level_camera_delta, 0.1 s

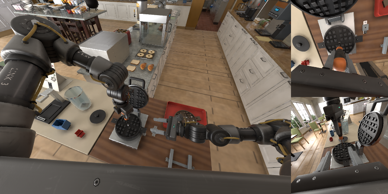R 49 513 215, -91 28 30, 31 0 95, 54. L -121 516 281, -2 100 0, 75 2 -66, 29. Base. Camera 1611, 0 78 63, 100 0 0

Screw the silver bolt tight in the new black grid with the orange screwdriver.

R500500501500500500500 L499502498500565499471
